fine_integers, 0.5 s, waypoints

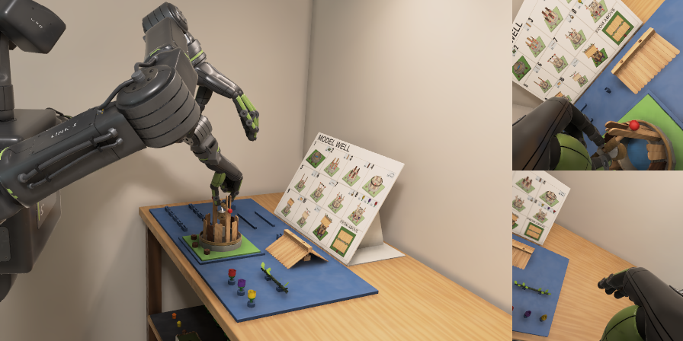R 426 9 393, 0 0 -100, 100 0 0, 96, tips 15 -12 123, 21 106 124, 4 106 125, -13 107 122, -28 104 102. L 469 343 140, -14 19 -97, -96 -28 8, 3, tips 15 -34 124, 16 -59 126, 7 -44 70, -9 -41 62, -22 -40 56. Base. Camera 330 -1023 601, 16 95 -26, 99 -15 4
42632,870,39253,22211,22213,-35,9600,1499,-1195,12310,2110,10564,12424,397,10618,12530,-1253,10668,12163,-2814,10436,10223,46880,34278,13970,-24291,18470,3471,303,1514,-3351,12423,1563,-5906,12556,673,-4402,6971,-949,-4052,6247,-2151,-3983,5620,0,0,0

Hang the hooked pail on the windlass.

42640,872,39250,22208,22209,-37,9600,1493,-1193,12310,2113,10562,12425,394,10616,12531,-1256,10666,12164,-2816,10434,10224,46847,34230,13629,-24296,18473,3472,24,1614,-3651,12423,1584,-5549,12448,668,-4392,6949,-1049,-4152,6147,-2135,-3992,5621,2,-9,4
